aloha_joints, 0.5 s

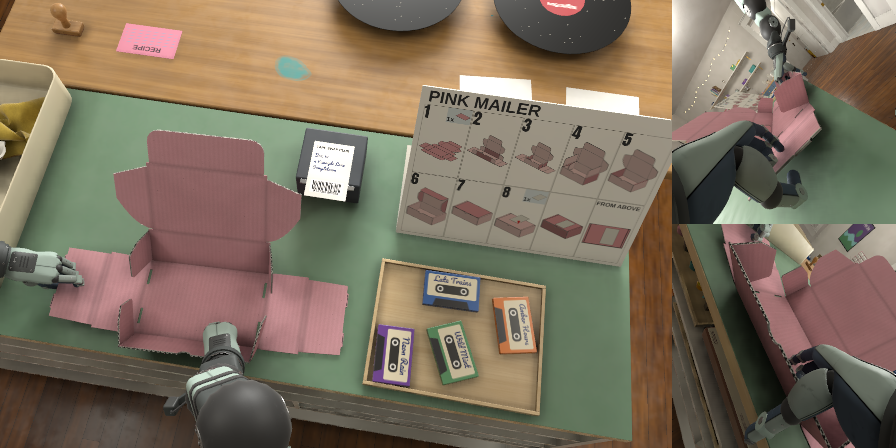R joints 142 -4 25 130 16 22 6, 433 -70 12, -3 -1 -100, 97 24 -3, 61, tips 13 -11 103, 12 89 103, 5 36 63, -8 34 55. L joints 106 42 39 69 -7 -63 -104, 547 210 23, 0 -31 -95, 2 95 -31, 18, tips 14 -18 91, 14 -61 92, 5 -36 62, -8 -34 56. Torso joints 618. Base. Camera 225 -263 1100, 38 0 -92, 1 -100 1
[1.857, 0.726, 0.673, 1.201, -0.114, -1.108, -1.809, 0.22, 0.014, -0.018, 0.091, 0.014, -0.061, 0.092, 0.005, -0.036, 0.062, -0.008, -0.034, 0.056, 2.480, -0.075, 0.445, 2.265, 0.284, 0.378, 0.106, 0.76, 0.013, -0.011, 0.103, 0.012, 0.089, 0.103, 0.005, 0.036, 0.063, -0.008, 0.034, 0.055, 0.618, 0.000, 0.000, 0.000]

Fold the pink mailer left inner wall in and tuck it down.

[1.867, 0.720, 0.698, 1.256, -0.118, -1.062, -1.780, 0.22, 0.014, -0.018, 0.091, 0.013, -0.061, 0.092, 0.005, -0.036, 0.062, -0.008, -0.034, 0.056, 2.455, -0.057, 0.425, 2.185, 0.263, 0.275, 0.054, 0.74, 0.013, -0.010, 0.104, 0.014, 0.087, 0.104, 0.005, 0.036, 0.063, -0.008, 0.034, 0.055, 0.617, 0.000, 0.000, 0.001]
